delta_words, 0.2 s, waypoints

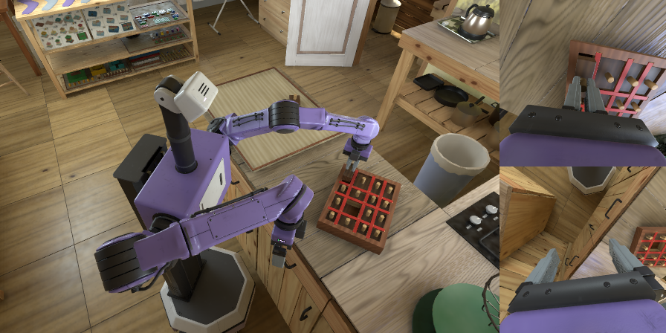R 83 730 374, 0 100 0, 30 0 96, 94. L 411 948 831, 0 100 0, 88 0 -48, 14. Base. Camera 1067, 0 75 66, 100 0 0

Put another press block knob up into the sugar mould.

R right 0 L right 1 down 4 near 1 close 5 B500500500
